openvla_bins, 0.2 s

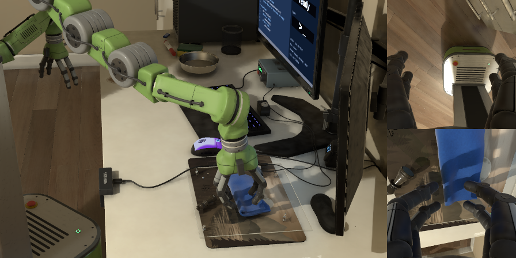R 116 164 1360, 15 85 51, 98 -20 4, 38, tips 18 -27 147, 18 27 146, -18 27 147, -18 -27 146. L -510 -191 2136, -2 87 50, 81 31 -50, 126, tips 18 74 147, 18 -74 147, -18 -74 147, -18 74 147. Camera 1605, 2 -87 -50

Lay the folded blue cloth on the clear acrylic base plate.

128 127 128 128 128 128 76 128 128 128 128 128 128 128 128 128 128 128 128 128 128 128 128 128 128 255 128 128 128 128 128 128 128 128 128 128 128 128
